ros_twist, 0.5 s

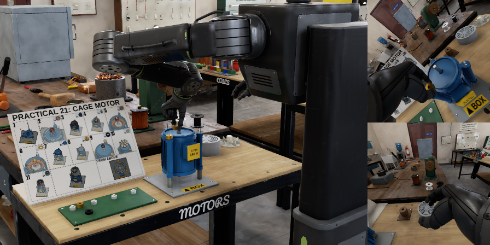R 526 -223 1022, 23 67 -71, 95 -33 0, 35, tips 13 15 104, 20 63 105, 5 63 105, -8 34 56, -18 33 50. L 447 106 979, 0 1 -100, -100 6 0, 6, tips 13 -27 104, 13 -54 105, 6 -38 53, -9 -36 47, -18 -35 43. Base. Camera -795 942 1412, 79 -55 -27, -57 -82 -1

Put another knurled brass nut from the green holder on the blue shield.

right_twist: {linear: {x: 0.000, y: -0.002, z: 0.000}, angular: {x: 0.00, y: 0.00, z: 0.00}}
right_gripper: {position: 0.035}
right_thumb: {thumb_x: 0.000, thumb_y: 0.000, thumb_z: 0.000}
right_index: {index_x: 0.000, index_y: 0.000, index_z: 0.000}
right_middle: {middle_x: 0.000, middle_y: 0.000, middle_z: 0.000}
right_ring: {ring_x: 0.000, ring_y: 0.000, ring_z: 0.000}
right_little: {little_x: 0.000, little_y: 0.000, little_z: 0.000}
left_twist: {linear: {x: 0.011, y: -0.153, z: -0.014}, angular: {x: 0.00, y: 0.00, z: -0.01}}
left_gripper: {position: 0.000}
left_thumb: {thumb_x: 0.000, thumb_y: 0.000, thumb_z: 0.000}
left_index: {index_x: 0.000, index_y: 0.000, index_z: 0.000}
left_middle: {middle_x: 0.000, middle_y: 0.000, middle_z: 0.000}
left_ring: {ring_x: 0.000, ring_y: 0.000, ring_z: 0.000}
left_little: {little_x: 0.000, little_y: 0.000, little_z: 0.000}
cmd_vel: {linear: {x: 0.000, y: 0.000}, angular: {z: 0.000}}
